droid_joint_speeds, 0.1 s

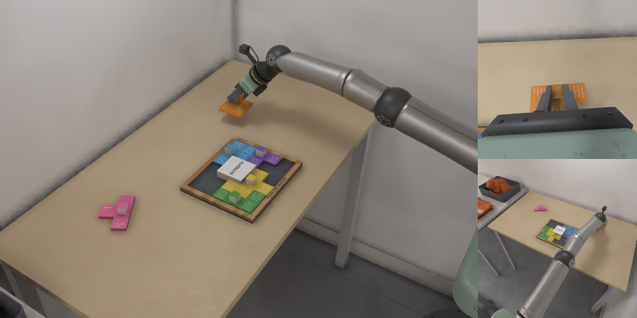R joints 0 73 -28 25 42 45 157, 919 -64 74, 67 6 -74, 8 -100 0, 21. Torso joints 385. Base. Camera 126 1099 965, 43 -64 -63, -83 -55 -1

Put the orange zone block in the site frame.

[0.00, -0.03, 0.01, 0.05, 0.01, -0.02, -0.03, 1.00, 0.000, -0.011, 0.177, 0.00]
